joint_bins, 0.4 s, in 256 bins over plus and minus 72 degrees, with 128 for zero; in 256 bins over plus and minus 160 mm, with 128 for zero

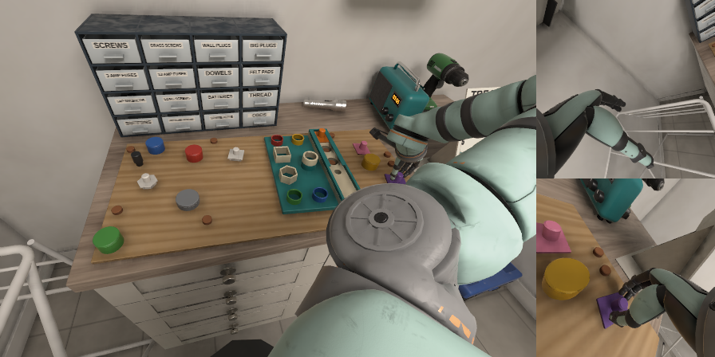R joints 69 138 -118 111 -137 61 -77, 80 -700 35, 0 0 -100, -40 -92 0, 29, tips 13 18 105, 20 60 105, 6 59 106. L joints 115 75 -69 105 125 -108 91, 481 202 369, 0 0 -100, -100 0 0, 81, tips 13 10 103, 18 -89 104, 3 -90 105. Torso joints 271. Base. Head -52 42. Camera 93 -67 490, 39 -58 -71, -78 -62 7

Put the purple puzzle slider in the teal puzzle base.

126 127 130 128 129 129 129 4 128 129 127 128 125 128 128 126 128 128 128 128 128 128 128 128 255 128 128 128 128 128 128 128 128 128 129 128 128 128 128 128
